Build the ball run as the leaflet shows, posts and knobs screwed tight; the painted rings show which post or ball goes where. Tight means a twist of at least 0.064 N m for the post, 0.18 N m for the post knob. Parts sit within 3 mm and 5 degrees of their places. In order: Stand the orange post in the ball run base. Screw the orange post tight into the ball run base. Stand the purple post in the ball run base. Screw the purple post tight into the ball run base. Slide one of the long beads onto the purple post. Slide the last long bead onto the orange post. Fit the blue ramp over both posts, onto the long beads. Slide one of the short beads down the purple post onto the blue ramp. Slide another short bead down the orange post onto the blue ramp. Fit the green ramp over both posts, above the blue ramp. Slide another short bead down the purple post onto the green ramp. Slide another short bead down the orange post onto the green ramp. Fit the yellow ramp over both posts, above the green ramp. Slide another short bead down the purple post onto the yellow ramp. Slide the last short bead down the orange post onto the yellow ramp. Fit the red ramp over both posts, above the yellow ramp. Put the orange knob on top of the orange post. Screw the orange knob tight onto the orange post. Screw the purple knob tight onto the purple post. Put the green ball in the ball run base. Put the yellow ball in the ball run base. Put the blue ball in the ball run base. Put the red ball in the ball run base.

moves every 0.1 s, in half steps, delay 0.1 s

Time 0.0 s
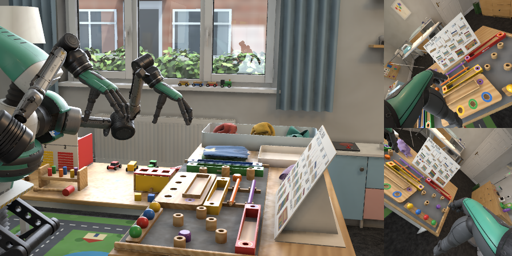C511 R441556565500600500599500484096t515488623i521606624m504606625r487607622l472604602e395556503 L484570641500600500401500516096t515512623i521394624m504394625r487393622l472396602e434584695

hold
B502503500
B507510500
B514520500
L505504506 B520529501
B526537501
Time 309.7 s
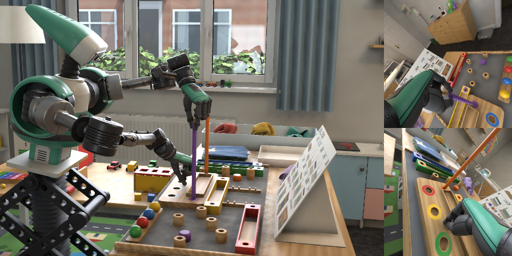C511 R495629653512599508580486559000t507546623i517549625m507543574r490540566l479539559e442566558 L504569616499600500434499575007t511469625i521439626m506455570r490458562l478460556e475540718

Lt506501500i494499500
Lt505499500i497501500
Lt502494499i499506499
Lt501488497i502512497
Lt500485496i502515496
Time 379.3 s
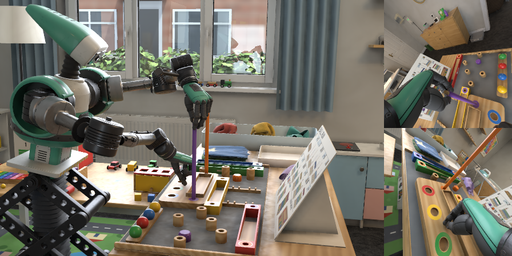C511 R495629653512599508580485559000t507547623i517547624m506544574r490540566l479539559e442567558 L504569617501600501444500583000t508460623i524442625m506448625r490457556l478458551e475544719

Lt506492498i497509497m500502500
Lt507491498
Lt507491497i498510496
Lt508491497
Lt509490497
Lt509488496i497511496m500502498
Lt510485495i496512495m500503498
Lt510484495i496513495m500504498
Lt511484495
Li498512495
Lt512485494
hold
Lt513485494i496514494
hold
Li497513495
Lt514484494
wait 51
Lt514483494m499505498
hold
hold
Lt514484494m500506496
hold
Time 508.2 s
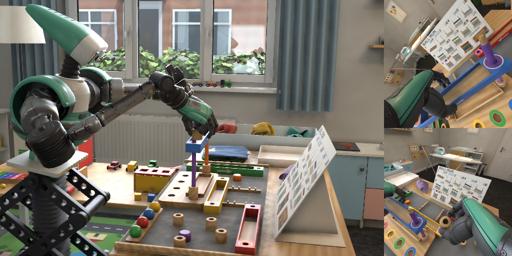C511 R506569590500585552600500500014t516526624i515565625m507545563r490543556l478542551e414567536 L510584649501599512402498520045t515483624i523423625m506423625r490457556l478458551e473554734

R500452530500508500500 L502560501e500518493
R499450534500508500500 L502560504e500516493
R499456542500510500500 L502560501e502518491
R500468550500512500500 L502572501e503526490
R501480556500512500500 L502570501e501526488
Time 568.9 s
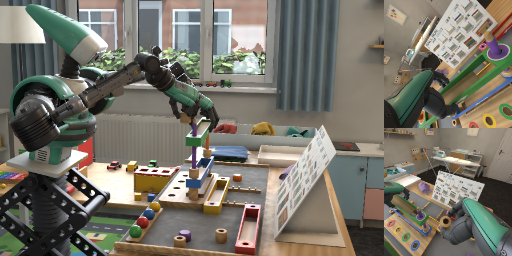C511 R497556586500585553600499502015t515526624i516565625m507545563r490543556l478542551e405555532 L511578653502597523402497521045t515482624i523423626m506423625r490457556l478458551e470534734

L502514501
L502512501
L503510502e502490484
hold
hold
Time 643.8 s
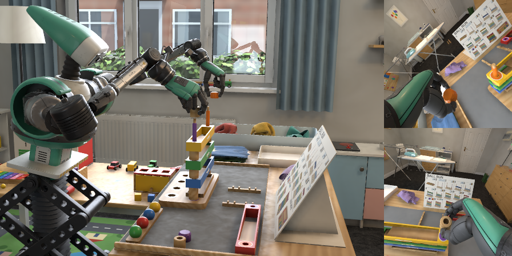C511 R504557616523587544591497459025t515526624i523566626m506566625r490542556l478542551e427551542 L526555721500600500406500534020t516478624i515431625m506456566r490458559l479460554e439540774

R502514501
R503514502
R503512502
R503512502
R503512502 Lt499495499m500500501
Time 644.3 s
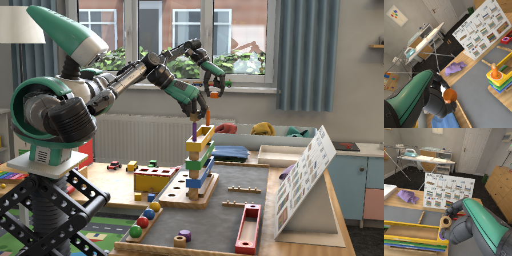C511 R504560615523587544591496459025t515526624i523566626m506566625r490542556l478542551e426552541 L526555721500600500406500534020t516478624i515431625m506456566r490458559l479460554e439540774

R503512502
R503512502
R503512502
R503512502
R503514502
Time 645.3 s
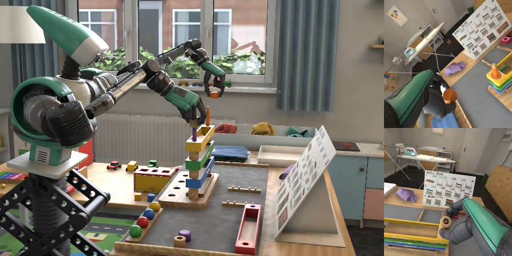C511 R503564615523587544591496459025t515526624i523566626m506566625r490542556l478542551e425554541 L526555721500600500406500534020t515478624i515431625m506456567r490458559l479460554e439540774

hold
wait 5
R505506504
R505512504
R505520504
R505526504
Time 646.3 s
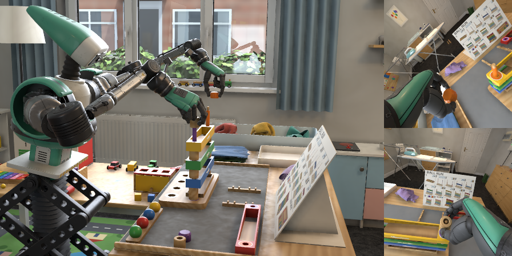C511 R504565616523587544591496459025t515526624i523566626m506566625r490542556l478542551e425554541 L526555721500600500406500534020t515478624i515431625m506456567r490458559l479460554e439540774

R505530504
R505532504
R504532501
R504530501
R504524501
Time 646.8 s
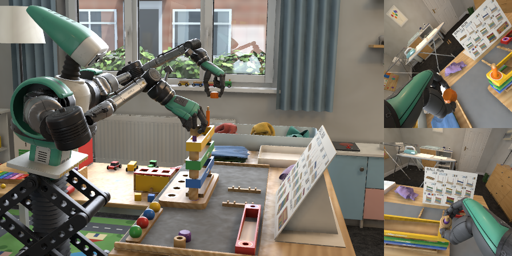C511 R504573616523587544591496459025t515526624i523565626m506566625r490542556l478542551e424558540 L526555721500600500406500534020t515478624i515431625m506456567r490458559l479460554e439540774

R503518502
hold
hold
hold
Rt501506499i500497499m500497499
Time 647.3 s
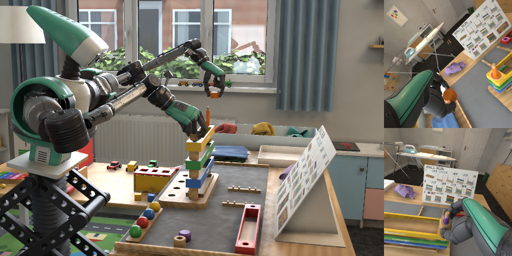C511 R504576616523587544591496459025t515526624i523565626m506566625r490542556l478542551e423559540 L526555721500600500406500534020t515478624i515431625m506456567r490458559l479460554e439540774

Rt501500500i500499500m500499500
Rt500499500i500501500m500501500
Rt500499500i500502500m500502500
Rt500499500i500503500m500503500
Rt500498500i500503500m500503500
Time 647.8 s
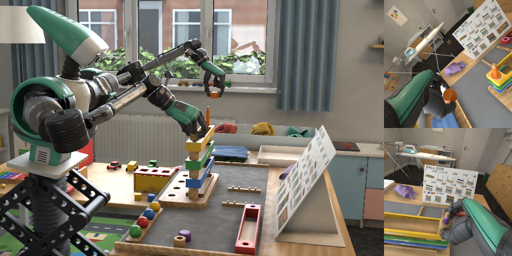C511 R504576616523587544591496459029t516523624i524567626m506567625r490542556l478542551e423559540 L526555721500600500406500534020t515478624i515431625m506456567r490458559l479460554e439540774

Rt500492500i500509500m500509500r500500503l500499503
Ri500509500r500499504
Rt500496500m500506500r500498507l501498506
hold
Rr500500504l500500503
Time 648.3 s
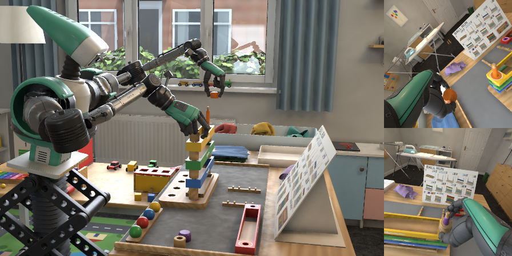C511 R504576616523587544591496459046t515517624i524577626m506577625r490540563l479539557e423559540 L526555721500600500406500534020t515478624i515431625m506456567r490458559l479460554e439540774

Rr500500502l500500502
Rr500500502l500500502
hold
Rr500500501
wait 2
R498500493
R488496479
R479492457e432486467 L502502501
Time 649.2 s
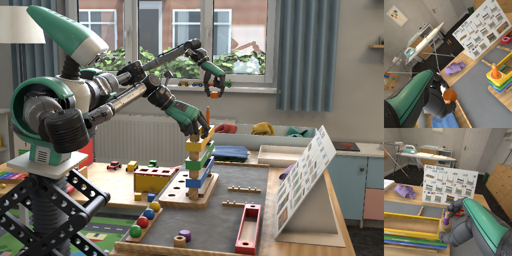C511 R504575615523587544591496459046t515517624i524578626m506577625r490540566l478540559e423559539 L526555721500600500406500534020t515478624i515431625m506456567r490458559l479460554e439540774

R474492438499498502500
R479504424497494500500
R488522416499490502500
R495532414498488503500
R497534413498488503500
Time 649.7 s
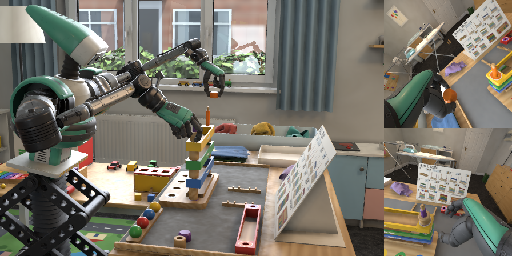C511 R498576598521587544593496462046t515517624i524578626m506577625r490540566l478540559e405557532 L525555721500600500406500534020t515478624i515431625m506456567r490458559l479460554e439539775

R497532413499488502500
R496530412499490502500 L503502502500498500500
R496532412499490502500
R497538413498490503500
R499546417496490502500
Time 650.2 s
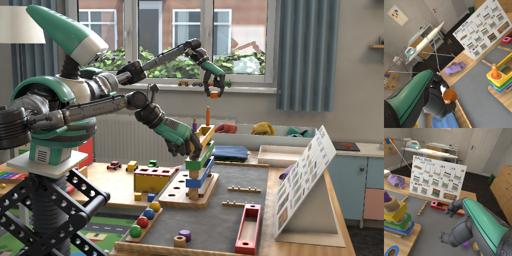C511 R496584574515588545596498472046t515517624i524578626m506577625r490540566l478540559e388555530 L525555721500600500406500533020t515478624i515431625m506456567r490458559l479460554e439539775

R501552421496490502500
R505554424499490502500
R505554426499490502500
R503558425499490502500
R502558424496490502500
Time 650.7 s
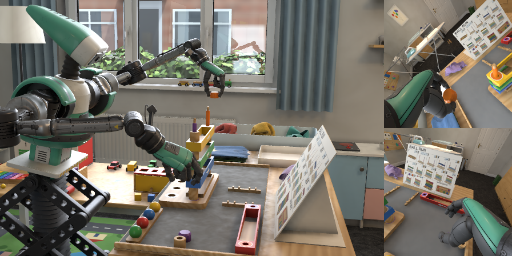C511 R495598551509589544598499483046t515517624i524578626m506577625r490540566l478540559e384555530 L526555721500600500406500533020t515478624i515431625m506456567r490458559l479460554e439539775

R502560427496490502500
R501562436499492502500
R499570454499494502500
R499576474
R500562490
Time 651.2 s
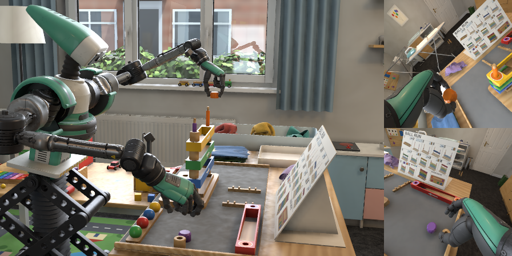C511 R495613535505590544599500490046t515517624i524578626m506577625r490540566l478540559e388558530 L526555721500600501406500533020t515478624i515431625m506456567r490458559l479460554e439539775

R501540496
R501518498
hold
hold
hold
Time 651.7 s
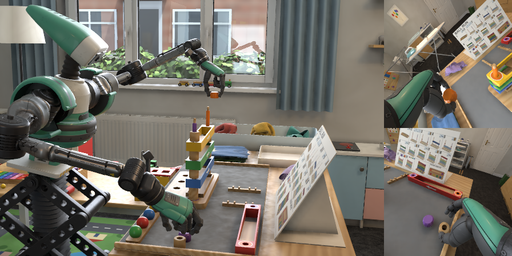C511 R494622533504590543599500490046t515517624i524578626m506577625r490540566l478540559e389561530 L526555721500600501406500533020t515478624i515431625m506456567r490458559l479460554e439539775

hold
R503502502
R503504502
R502508504
R500512503
R500512503497500500500
R503514502
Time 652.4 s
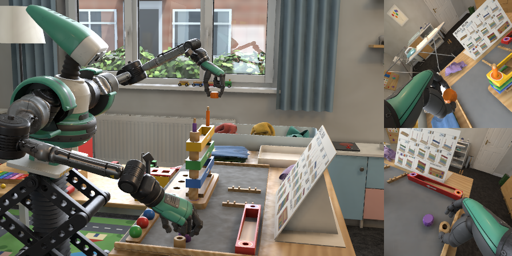C511 R494624533504590543599500490046t515517624i524578626m506577625r490540566l478540559e389561530 L526555721500600501406500533020t515478624i515431625m506456567r490458559l479460554e439539775

R503514502
R500514503
R500514503
R500514503497500500500
R503514502
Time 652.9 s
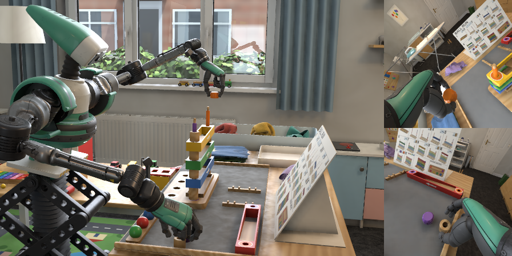C511 R494627533504591542599500490046t515517624i524578626m506577625r490540566l478540559e390562530 L526555721500600501406500533020t515478624i515431625m506456567r490458559l479460554e439539775

R503512502
R500512503
R500512503
R500512503
R503512502497502500500
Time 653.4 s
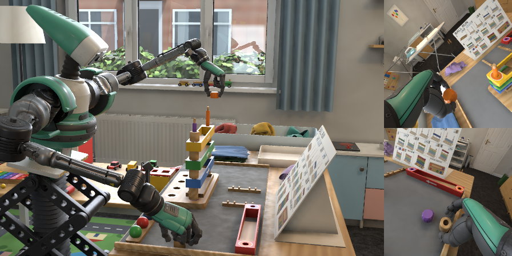C511 R494630533504591541599500490046t515517624i524578626m506577625r490540566l478540559e390562530 L526555721500600501406500533020t515478624i515431625m506456567r490458559l479460554e439539775

R503510502
R502506504
hold
R502502501
hold
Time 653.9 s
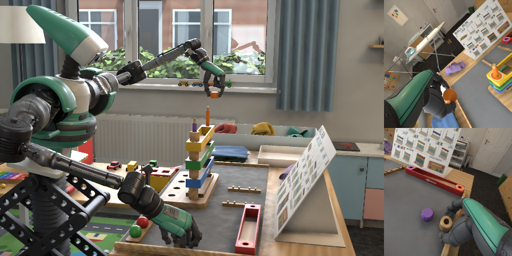C511 R494631533505591540599500489046t515517624i524578626m506577625r490540566l478540559e390562530 L526555721500600501406500533020t515478624i515431625m506456567r490458559l479460554e439539775

Rt500501500i500498500m500499500
Rt500505500i500494500m500495500
hold
Rt499505500i500494500m500495500
Rt499504500i500494500m500495500
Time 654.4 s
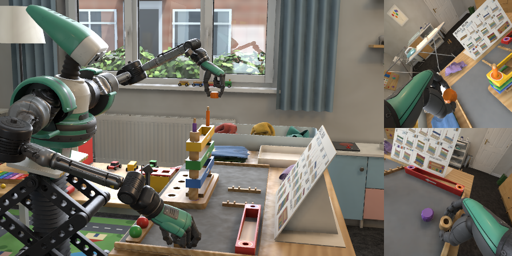C511 R494631533505591540599500489036t516521625i524572626m506572625r490540566l478540559e390563530 L526555721500600501406500533020t515478624i515431625m506456567r490458559l479460554e439539775

Rt500504500i500494500m500495500
Rt500505500i500494500m500495500
Rt500505500i500494500m500495500
Rt500500499i500499500m500495500
Rt500503499i500497499m500499499
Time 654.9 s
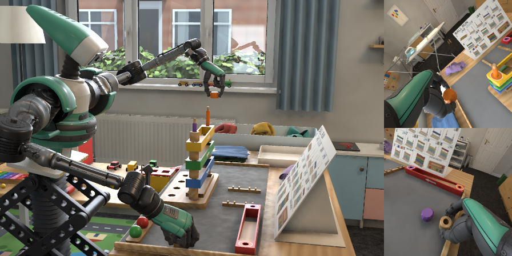C511 R494631533505591540599500489026t515524625i524565626m506565626r490540566l478540559e390563530 L526555721500600501406500533020t515478624i515431625m506456567r490458559l479460554e439539775

Rt501508498i499495498m500498498r500500499
Rt501513497i499493498m500497498r500500497l501500497
Rt502514497i499493498m500496499
Rr500500497
R502492504r500500497l500500498
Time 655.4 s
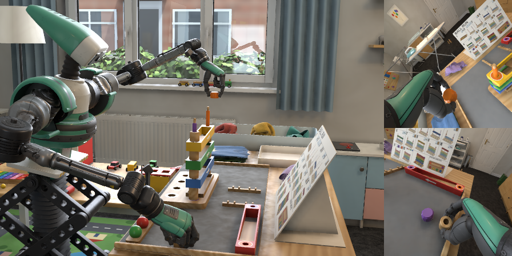C511 R494631533505591540599500489024t515526624i524565626m506565625r490540563l479540557e390563530 L526555721500600501406500533020t515478624i515431625m506456567r490458559l479460554e439539775

R502478507l500500498
R501454508r500500497l500501498
R500430513
R502418527500496500500r500501497l500501498
R504420545500494500500
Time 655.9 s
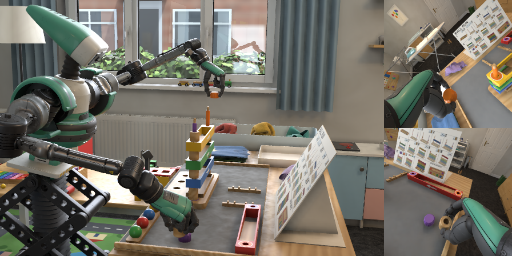C511 R494618535505592540599499490024t515526624i524565626m506565625r490541559l479541553e387559530 L526555721500600501406500533020t515478624i515431625m506456567r490458559l479460554e439539775

R505424556502492501500
R504424558502492501500r500501498l500501498
R505422556500492500500
R504422555500492500500
R504424558500492503500
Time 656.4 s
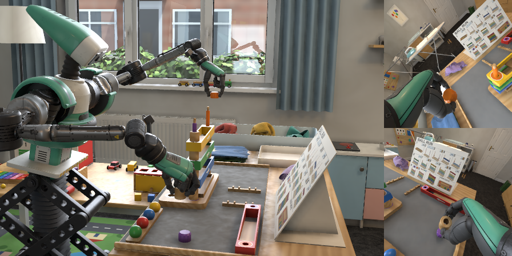C511 R494599548502592540600499496024t515526624i524565626m506565625r490542556l478542551e386556530 L526555721500600501406500533020t515478624i515431625m506456567r490458559l479460554e439539775

R504424558500492503500 Lt501495500
R507424558500492500500e511488498
R507426560500492500500e513486500
R511430566500492500500
R515440574502492501500
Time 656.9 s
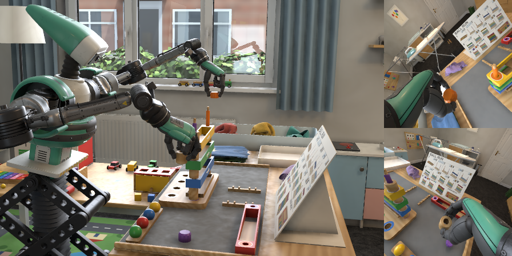C511 R495577565499592540600500503024t515526624i524565626m506565625r490542556l478542551e393554530 L525555721500600501406500533020t515478625i515431625m506456567r490458559l479460554e439539775

R518442576502492501500
R520442577500492500500
R518442576500492500500
R517442578500492500500
R518442576500492500500e546482515
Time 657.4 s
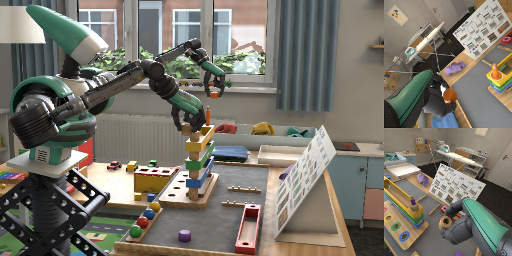C511 R499561585496592540599500510023t515526624i524565626m506565625r490542556l478542551e408553533 L526555721500600501406500533020t515478625i515431625m506456567r490458559l479460554e439539775

R519442574500492500500e545476516
R518450576500492500500
R516460582500492500500
R519472589501492498500
R519490594500492500500
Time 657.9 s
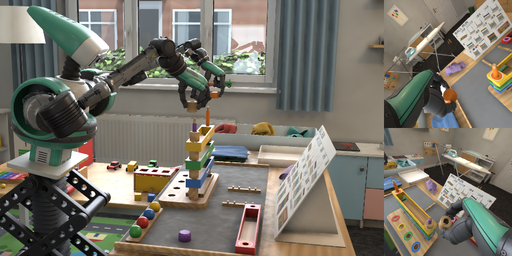C511 R502549603493592540599500517023t515526624i524565626m506565625r490542556l478542551e421548539 L526555721500600501406500533020t515478625i515431625m506456567r490458559l479460554e439540774

R521500596500492500500
R521502596500492500500
R521502596501492498500e536490532
R522502594501490498500e534488535
R521502593500490500500t503512498i498492498r500501500
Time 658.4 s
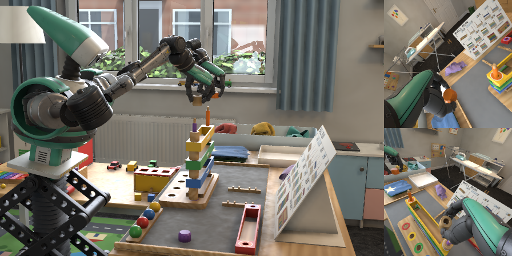C511 R507548628490592539597500525023t515526624i524565626m506565625r490542556l478542551e436545550 L526555721500600501406500533020t515478625i515431625m506456567r490458559l479460554e439540774

R521504593500492500500
R522506594500492500500
R525504596501492498500
R524510598e529490549
R521516598e526488552
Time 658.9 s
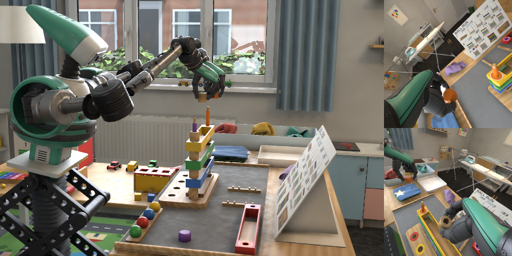C511 R512549652487592538595500533023t516526625i524565626m506565625r490543556l478542551e448543566 L526555721500600501406500533020t515478625i515431625m506456567r490458559l479460554e438539775

R520518597e523492552
R521516596e521494556
R522522591e518498553
R521520586e513496552
R515520566 Lt499495499e504500498
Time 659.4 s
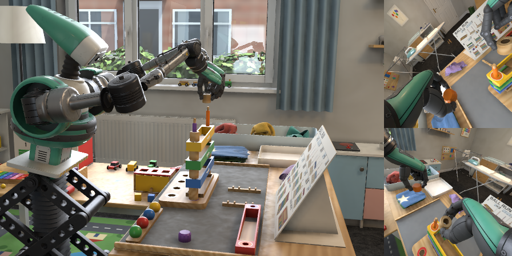C511 R517554679487592538594500533023t516526625i524565626m506565625r490543556l478542551e456540588 L526555721500600501406500533020t515478625i515431625m506456567r490458559l479460554e439539775

R512512544t501512497
R509510522
hold
hold
hold
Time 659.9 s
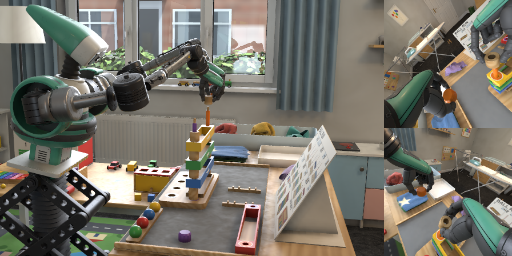C511 R518555685488592538595499532023t516526625i524565626m506565625r490543556l478542551e457540593 L526555721500600501406500533020t514478624i515431625m506456567r490458559l479460554e439540775

hold
hold
R504504501499500502500
R503508500497500500500
R503510500493500500500t500512497
R504512498493500500500
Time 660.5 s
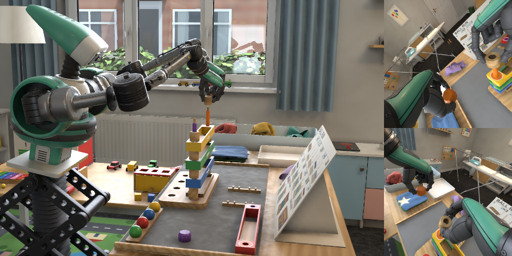C511 R518556684488592536595500532023t515527625i524565626m506565625r490543556l478542551e457540593 L526555721500600501406500533020t514478624i515431625m506456567r490458559l479460554e439540775

R504512501
R504514501
R503514502
R503516502
R503514502
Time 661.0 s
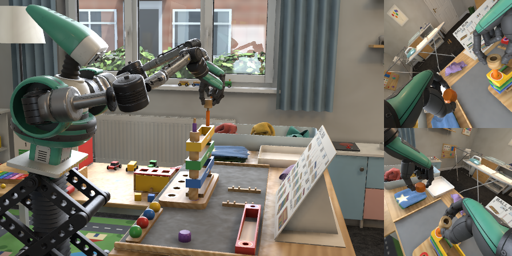C511 R518559684488593535595500532023t514527625i524565626m506565625r490543556l478542551e457541593 L526555721500600501406500533020t514478624i515431625m506456567r490458559l479460554e439540775

R503514502
R505514504 Lt501495499
R505514504
R503512502
R503512502
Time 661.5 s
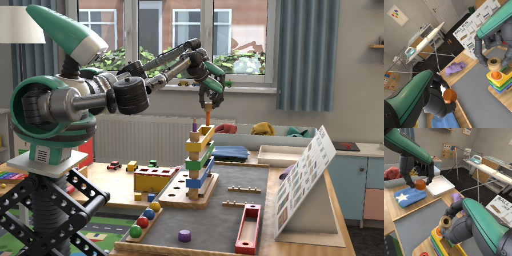C511 R518562684488593535595500532023t514527625i524565626m506565625r490543556l478542551e457543592 L526555721500600501406500533020t515478624i515431625m506456567r490458559l479460554e439540775

R503516502
R503514502
R503510502
R503508502
hold
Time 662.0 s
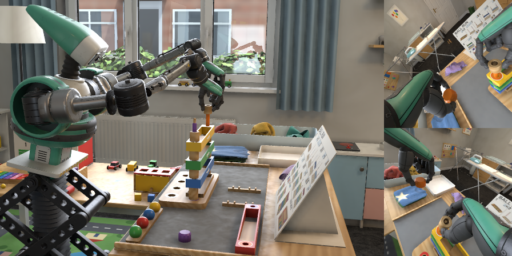C511 R518564684488593535595500532023t514527625i524565626m506565625r490543556l478542551e458544592 L526555721500600501406500533020t515478624i515431625m506456567r490458559l479460554e439540775

hold
R504506501
R504512501
R504520501e497500478
R504526501
R504530501
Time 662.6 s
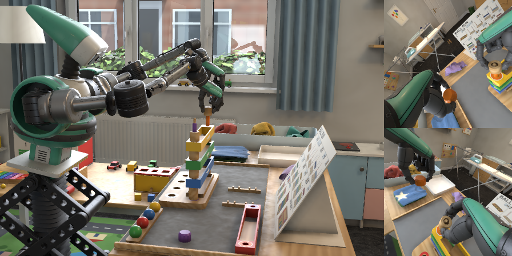C511 R518566684488593535595500532023t515527624i524565626m506565625r490543556l478542551e458545591 L526555721500600500406500533020t515478624i515431625m506456567r490458559l479460554e439540775

R504532501
R504532501
R503530502
R503524502
R503516502
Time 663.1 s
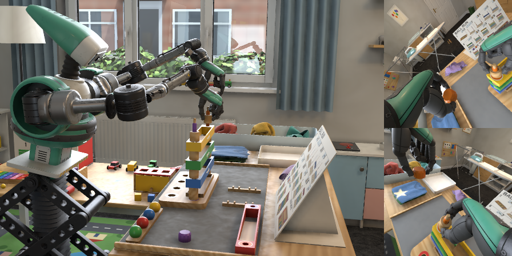C511 R518574684488593535595500532023t514527624i524565626m506565625r490543556l478542551e458548590 L526555721500600500406500533020t515478624i515431625m506456567r490458559l479460554e439540775

hold
hold
hold
R504504501t501506499i500496499m500498499
Rt500499500i500499500m500499500
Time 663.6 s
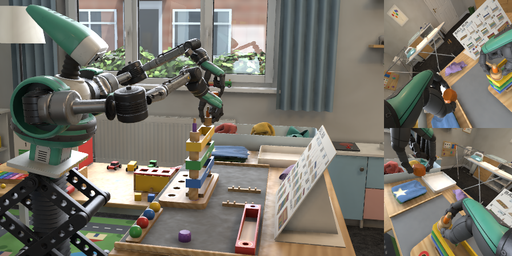C511 R518575684488593535595500532023t515527624i524565626m506565625r490543556l478542551e458549590 L526555721500600501406500533020t515478624i515431625m506456567r490458559l479460554e439540775

Ri500501500m500501500
Rt500499500i499502500m500502500
Rt500499500i500502500m500503500
Rt500497500i500503500m500503500
Rt500492500i500508499m500508500r500500503l500499503
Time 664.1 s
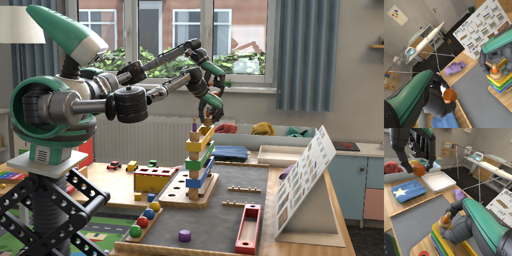C511 R518576683488593535595500532028t514525625i524568626m506567625r490543556l478542551e458549590 L526555721500600501406500533020t515478624i515431625m506456567r490458559l479460554e439540775

Rt500491500i500510499m500510500r500499504
Rr500498507l501498506
Rm500504500l500499503
Rr500500503l500500503
Rm500501500r500500502l500500502
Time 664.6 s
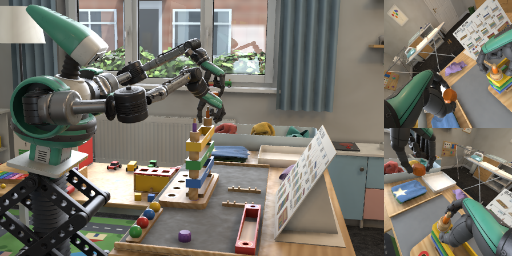C511 R518576683488593535595500532047t514516625i524578625m507578625r490541563l478540556e458549590 L526555721500600501406500533020t515478624i515431625m506456567r490458559l479460554e439540775

Rr500500502
Rr500499502l501499502
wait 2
R508496493t501495500i500505500m500505500
R512488477t501492500i500508500m500508500
R519474457
R521462441498502499500
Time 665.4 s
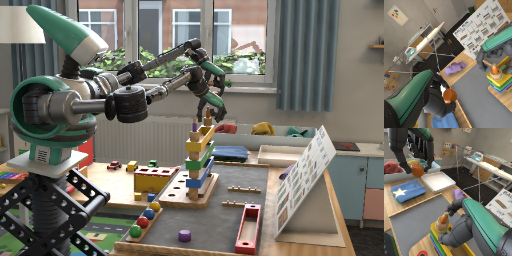C511 R519574680488593535595500532060t515509625i524585625m507584625r490540566l479539559e457548587 L526555721500600500406500533020t515478624i515431625m506456567r490458559l479460554e439540775

R519448434496506499500
R512438434490510500500e482460457
R512442434490510500500e481458458
R516456432490510500500
R522478424490512500500
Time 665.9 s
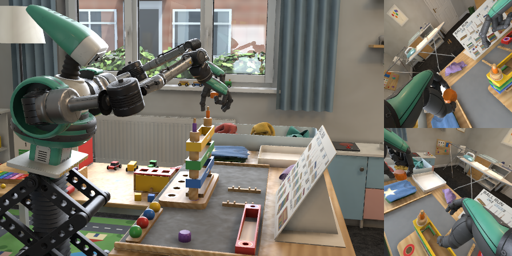C511 R522560664491595531596501527064t515507625i524586625m507586625r490540566l479539559e455541580 L526555721500600500406500533020t515478624i515431625m506456567r490458559l479460554e439540775

R526494415490512500500
R527504410490512500500
R528506409490512500500
R527506410490512500500e474496451
R525504409488512499500e475494454
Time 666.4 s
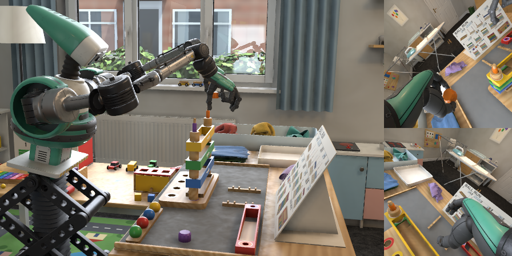C511 R528558638494597523599502515064t515507625i524586625m507586625r490540566l479539559e450540570 L526555721500600500406500533020t515478624i515431625m506456567r490458559l479460554e439540775

R524504411488512499500e475496456
R525508414490510500500e477502460
R520524420490510500500e474508458
R513542425490510500500
R512552427490510500500
